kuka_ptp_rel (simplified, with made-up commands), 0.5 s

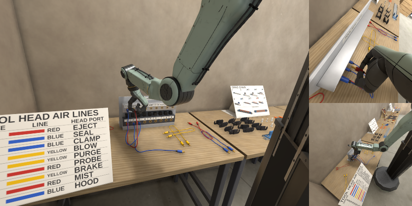R joints 25 20 80 -18 -102 116, 552 -278 146, 34 13 -93, -73 -59 -35, 1, tips 23 41 129, 24 68 131, 8 54 76, -13 51 68. Torso joints 830. Base. Camera 103 386 491, 41 -85 -32, -89 -45 6

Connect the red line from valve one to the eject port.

PTP_REL {A1 0.47, A2 2.63, A3 -4.88, A4 0.46, A5 0.97, A6 -0.19}
GRIP(0.0)
